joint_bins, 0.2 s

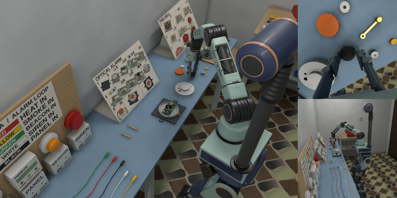R joints 37 59 -8 70 9 52 -35, 490 -416 842, 0 0 -100, -21 -98 0, 43. Torso joints 379. Base. Camera -182 864 2046, 44 -54 -71, -78 -62 -1

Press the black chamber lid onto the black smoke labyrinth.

128 126 128 128 128 130 128 63 128 128 128 128
